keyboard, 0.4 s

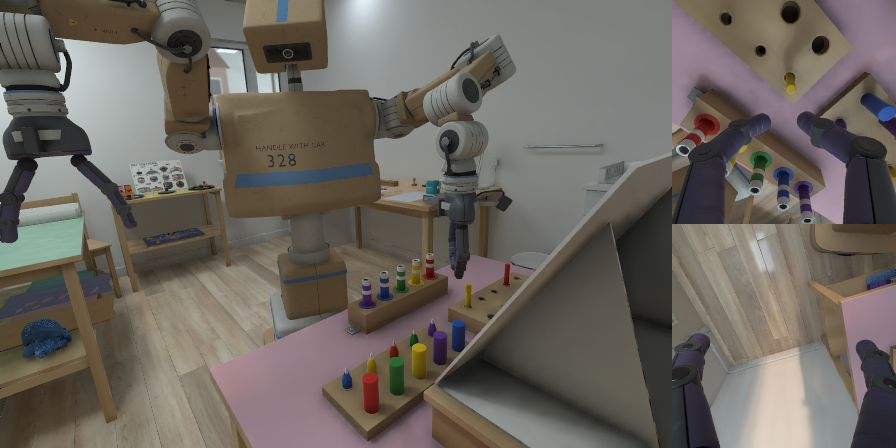R -384 96 455, 0 100 0, 96 0 27, 126, tips 0 -74 146, 0 74 147. L 216 253 594, 0 100 1, -15 1 -99, 23, tips 0 20 146, 0 -19 147. Base. Camera 364, -2 25 97, 100 6 0

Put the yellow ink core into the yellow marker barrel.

L> d15 f6 s10
